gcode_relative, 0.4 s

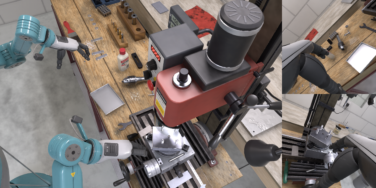R 560 -209 229, 24 17 -96, 88 -45 14, 96, tips 15 -12 123, 21 106 124, 4 106 125. L 524 219 218, 0 0 -100, -100 0 0, 96, tips 15 12 123, 21 -106 124, 4 -106 125. Camera 476 -482 968, 25 50 -83, 90 -43 1

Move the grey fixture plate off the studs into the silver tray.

T1 G91 G1 X15.1 Y0.6 Z7.6 A7.3 B-4.5 C-13.2 S96.0
